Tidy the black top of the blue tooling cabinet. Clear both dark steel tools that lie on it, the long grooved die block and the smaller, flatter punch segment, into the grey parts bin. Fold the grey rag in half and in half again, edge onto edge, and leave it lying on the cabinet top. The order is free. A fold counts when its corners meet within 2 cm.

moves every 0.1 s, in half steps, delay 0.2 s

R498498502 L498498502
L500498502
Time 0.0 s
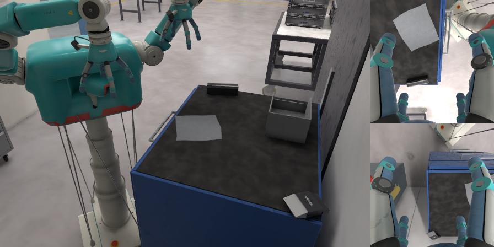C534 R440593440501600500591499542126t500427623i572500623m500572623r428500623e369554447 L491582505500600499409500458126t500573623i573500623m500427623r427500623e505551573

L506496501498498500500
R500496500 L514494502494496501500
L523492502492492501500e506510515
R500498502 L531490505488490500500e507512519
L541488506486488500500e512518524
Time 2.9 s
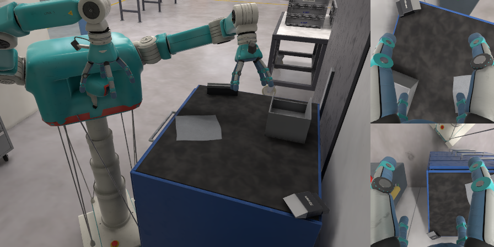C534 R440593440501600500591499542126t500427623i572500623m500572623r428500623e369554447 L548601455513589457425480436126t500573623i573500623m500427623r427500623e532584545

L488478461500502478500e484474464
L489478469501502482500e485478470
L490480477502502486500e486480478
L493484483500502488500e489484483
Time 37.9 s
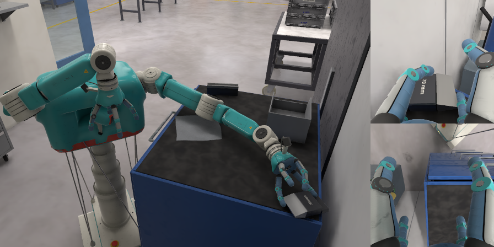C534 R440626440501600500591499542126t500427623i572500623m500572623r428500623e375606435 L580651394529511405429436471120t500562623i505500623m500429623r429500623e520649502

Li478500478m500554498r554500497
L498498500t500487496i492500493r554500496
Lt500498500i504500508
Lt500502501i507500510
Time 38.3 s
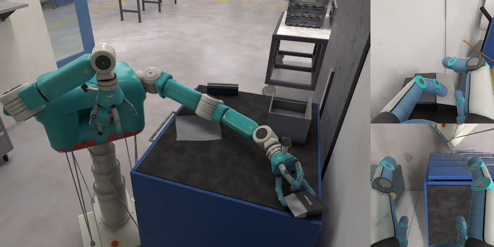C534 R440626440501600500591499542126t500427623i572500623m500572623r428500623e375606435 L580652394529511405430435471077t500525619i477500598m500435624r434500624e520649502

Li504500505
Li499500498
Li497500496
Li498500497
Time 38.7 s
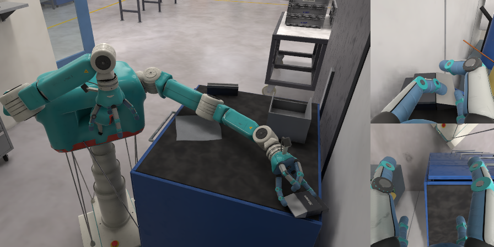C534 R440626440501600500591499542126t500427623i572500623m500572623r428500623e375606435 L580652394529511405429435471076t500523619i480500605m500435624r435500624e521649503

Li499500500
Li501500501
hold
hold
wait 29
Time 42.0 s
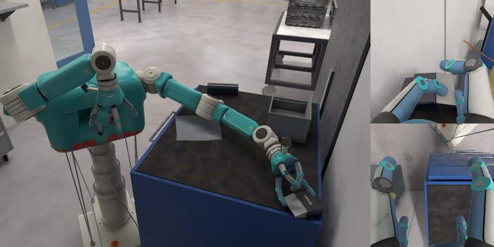C534 R440626440501600500591499542126t500427623i572500623m500572623r428500623e375606435 L580652394529511405429435471076t500524619i479500603m500435624r435500624e521649503

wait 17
L494496515
L488494528
L483492543498498498500
L478496552
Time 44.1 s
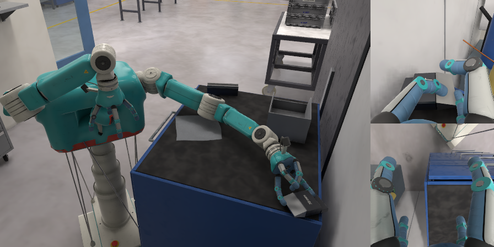C534 R440627440501600501591499542126t500427623i572500623m500572623r428500623e375606435 L579651395529511405429435471076t500524619i479500603m500435624r435500624e522650505

L475500547500502500500e533484570
L480500538e518522550
L480502527t500494498i497500500m500551492r545500489
L480496527500498500500t500475488i495500498m500536474r529500478
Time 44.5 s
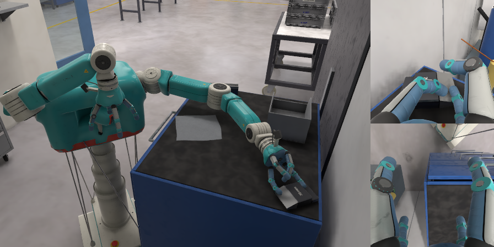C534 R440626440501600500591499542126t500427623i572500623m500572623r428500623e375606435 L575652404529511405429435472055t500524619i479500603m500456627r465500626e531646521

L475494536t500475489m500522481r520500483
L474494543t500510507i525500521m500486507r494500504
L476494540t500513511m500485513r495500506
L481498531t500511509m500487511
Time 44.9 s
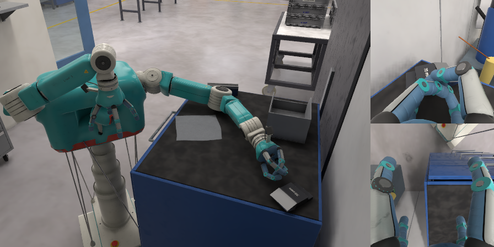C534 R440626440501600500591499542126t500427623i572500623m500572623r428500623e375606435 L570652411529511405429435471000t500506612i477500601m500496610r485500617e533653529

L503488504498500500500t500500502m500498503r504500500
Lt500495500m500503501r504500500
Lt500495500r505500500
R503496504 Lt500495500m500504500r504500500
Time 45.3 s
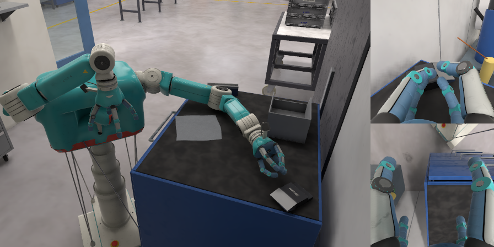C534 R440626440501600500591499542126t500427623i572500623m500572623r428500623e375606435 L568649412529510405429435472022t500518623i501500623m500483623r481500623e534655532

Lt500496500m500505500r505500500
Lt500495500m500505500r505500500
Lt500495500m500505500r505500500
Lt500495500m500506500r505500500
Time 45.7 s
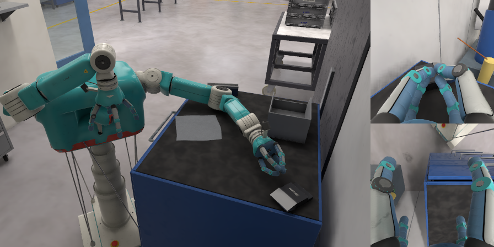C534 R440626440501600500591499542126t500427623i572500623m500572623r428500623e375606435 L568650413529510405429435472011t500512623i502500623m500488623r486500623e534655532

Lt500494500m500506500r505500500
R500496502 L500496502t500494499m500507499r505500500
R500484502e498486500 L500484502t500493499m500507499r505500500e495504497
R500466502e498468502 L500466502m500507498r506500499e491498491
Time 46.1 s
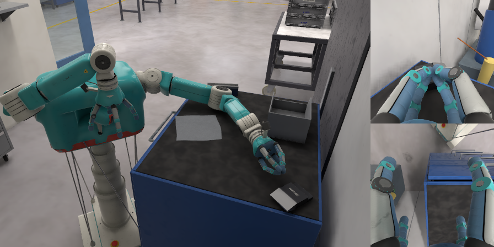C534 R440626440501600500591499542126t500427623i572500623m500572623r428500623e376606435 L568649413529510405429435472006t500509625i504500624m500490625r491500623e534655532

R500500502 L500500502500500500500t500492496i493500496m500511494r507500496
Lt500492496i494500497m500510495r506500497
Lm500510495
R500496502 Lt500492496i494500496m500511495r507500497
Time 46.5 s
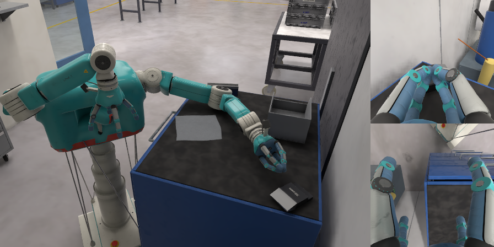C534 R440626440501600500591499542126t500427623i572500623m500572623r428500623e375605435 L569648413529510405429435472003t500508625i504500624m500492625r493500624e534655533

Lr507500496
hold
Lt500493496m500510495
hold
Li494500497e503484504
Le507466503
L500492502i495500497e507460503
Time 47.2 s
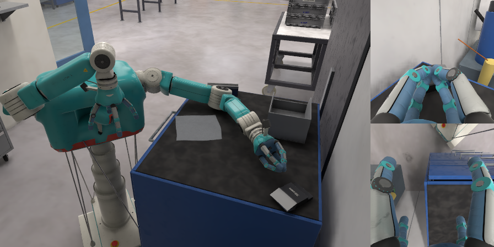C534 R440626440501600500591499542126t500427623i572500623m500572623r428500623e375605435 L569648413529510405429435472003t500508625i504500623m500492626r493500624e534655533

Lt500494496e505464503
Lm500509495e503462506
Le502468502
L501496504e501474504
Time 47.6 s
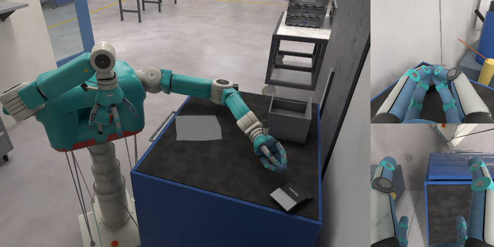C534 R440626440501600500591499542126t500427623i572500623m500572623r428500623e375605435 L569648413529510405429435472003t500508625i504500623m500492626r493500623e535647534

Le500478502
L500496502e500476498
Lt500494497i496500497e499478496
Lm500508495
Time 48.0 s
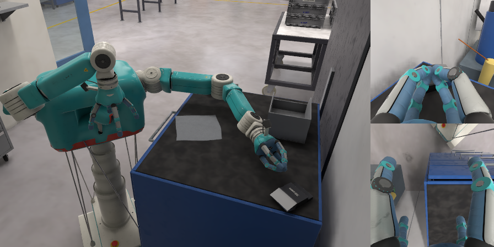C534 R440626440501600500591499542126t500427623i572500623m500572623r428500623e375605435 L569648413529510405429435472003t500508624i504500623m500492625r493500623e536641534

hold
Lt500495497
hold
hold
R498492502 L498490502m500508496
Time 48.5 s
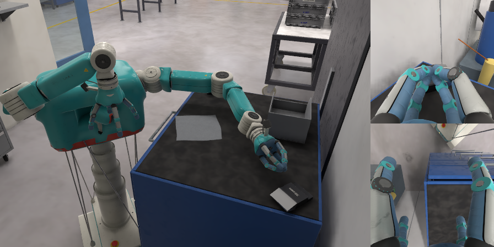C534 R440626440501600500591499542126t500427623i572500623m500572623r428500623e375605435 L569648413529510405429435472004t500509624i505500623m500492625r494500623e535638534

R499478504e501482504 L498476502e500504502
R499460504e499464506 L498460502e498508502
R499450504e499456506 L498452502i496500497e496504499
R498452502e501458504 L498452502t500495497m500507496e495502497
R500462500e500462500 L498462500e493506495
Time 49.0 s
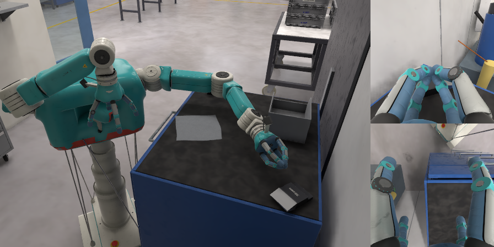C534 R440621440501600500591499542126t500427623i572500623m500572623r428500623e375601436 L569644413529510405429435472004t500509624i505500623m500492625r494500623e535639534

R500478500e498476498 L500478500e491520493
Li497500498e493526493
Lr506500497
hold
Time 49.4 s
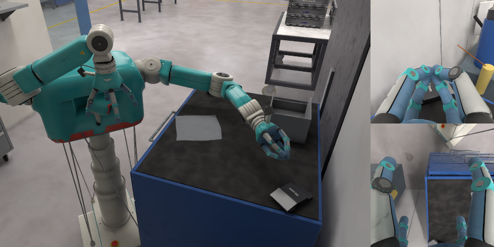C534 R440613440501600500591499542126t500427623i572500623m500572623r428500623e375593437 L569636413529510405429435472004t500509624i505500622m500492624r494500623e534640533

L498494502
Lt500496497
Lt500512498i511500500m500489500r493500500
Lt500515499i510500500m500490500
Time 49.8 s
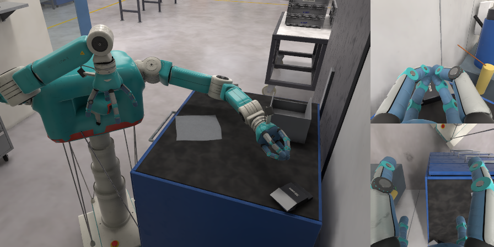C534 R440614440501600500591499542126t500427623i572500623m500572623r428500623e375593437 L569636413529510405429435472004t500509624i505500622m500492624r494500623e533642533

Lt500529505i517500505m500480505r485500505
Lt500530505i519500506m500481505r483500506
Lt500529502i518500505m500481504r483500505
Lt500528497i518500503m500481502r482500503
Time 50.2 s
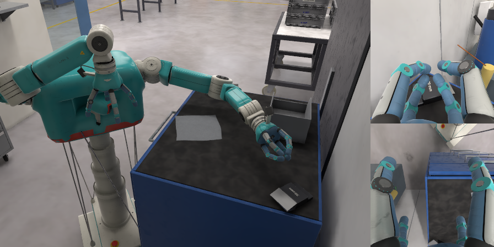C534 R440614440501600500591499542126t500427623i572500623m500572623r428500623e375593437 L569636413529510405429435472030t500524624i514500623m500482625r487500624e533642533

Lt500522496i516500501m500481501r482500502
Li515500500m500481499r482500501
Lt500505498i514500499m500481498r481500500
Li513500498m500481496r481500498
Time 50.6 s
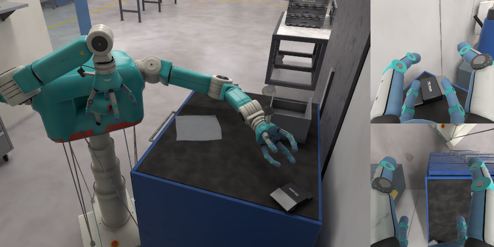C534 R440614440501600500591499542126t500427623i572500623m500572623r428500623e375593437 L569636413529510405429435472089t500560625i535500628m500458630r466500630e533642533

Li513500498m500482495r481500497
Li513500497m500485495r483500496
Li513500497m500486494r484500495
L503500491506496501500i510500497m500489495r487500495
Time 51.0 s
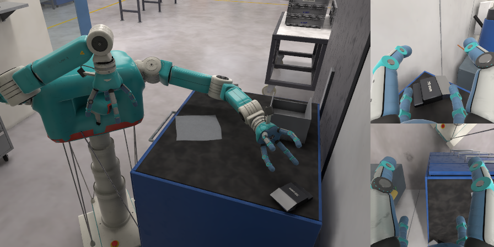C534 R440614440501600500591499542126t500427623i572500623m500572623r428500623e375593437 L569636413529510405429435472115t500565623i551500627m500437627r444500629e533642533

L505506471516490501500t500499500r488500494
L509510454523484504500r490500495
L510512450525482506500
L510512452525482504500
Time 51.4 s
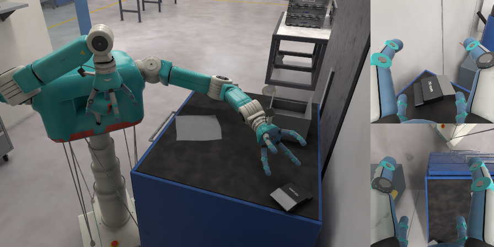C534 R440614440501600500591499542126t500427623i572500623m500572623r428500623e375593437 L570637410532515407431437466126t500565623i563500624m500423621r428500623e532641528

L510512452527480504500
L509510454525482504500
L507508458521484505500
L506504473514490502500
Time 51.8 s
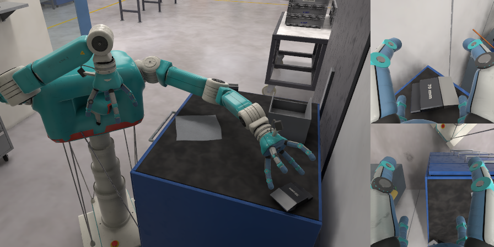C534 R440614440501600500591499542126t500427623i572500623m500572623r428500623e375593437 L573641399543534416439442445126t500564623i564500623m500422620r421500620e525636511

L500500490506496501500
L500498502502498500500
L501496504
hold
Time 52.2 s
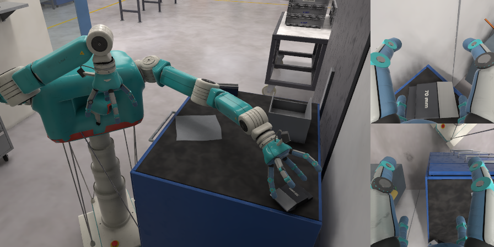C534 R440614440501600500591499542126t500427623i572500623m500572623r428500623e375593437 L574643393548544424445448435126t500564623i564500623m500422620r421500620e515629497

L498502500
L498514500498500502500
L500524500
L500526500
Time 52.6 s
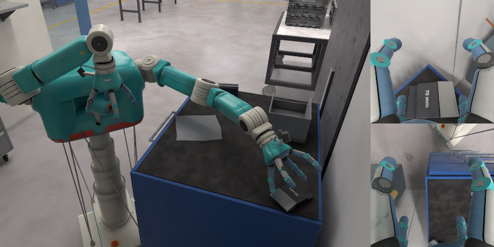C534 R440614440501600500591499542126t500427623i572500623m500572623r428500623e375593437 L574644393549544424445448434126t500564623i564500623m500422620r421500620e515629497

L498522502
L499514504
L501508504
L500506502
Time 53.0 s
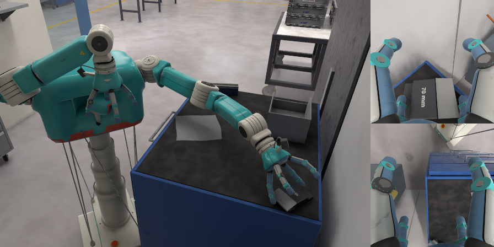C534 R440614440501600500591499542126t500427623i572500623m500572623r428500623e375593437 L574650393548544424446447435126t500564623i564500623m500422620r421500620e515632497

L498504500
hold
hold
Lr497500499
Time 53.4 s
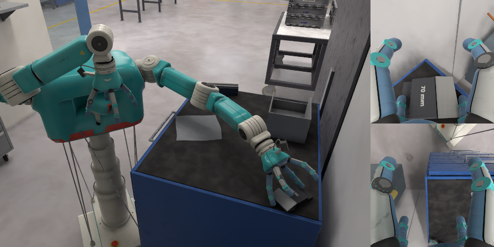C534 R440614440501600500591499542126t500427623i572500623m500572623r428500623e375593437 L574651393548544424446447435126t500564623i564500623m500422620r422500620e515633497

Lr496500498
Lt500498500i495500500m500511503r510500502
L500502502
L500504502i495500500
